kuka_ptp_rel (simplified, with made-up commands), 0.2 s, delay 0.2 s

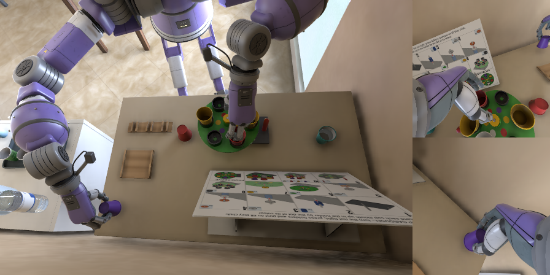R joints 113 57 -74 77 72 -62 23, 656 -350 79, -3 5 -100, 100 -2 -3, 33, tips 15 21 124, 24 68 125, 6 69 125, -10 40 64. L joints -24 139 68 113 90 -59 73, 519 63 169, -17 -20 -97, -98 9 15, 64, tips 15 -7 125, 24 -86 126, 7 -86 125, -10 -40 66. Torso joints 312. Camera 782 16 721, -39 -4 -92, 20 97 -13

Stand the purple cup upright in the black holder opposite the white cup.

R: PTP_REL {A1 1.11, A2 -0.64, A3 2.52, A4 0.16, A5 6.86, A6 -5.68, A7 7.47}
R: GRIP(29.4)
L: PTP_REL {A1 -1.91, A2 -2.59, A3 2.21, A4 0.35, A5 5.39, A6 2.58, A7 6.24}
L: GRIP(64.3)
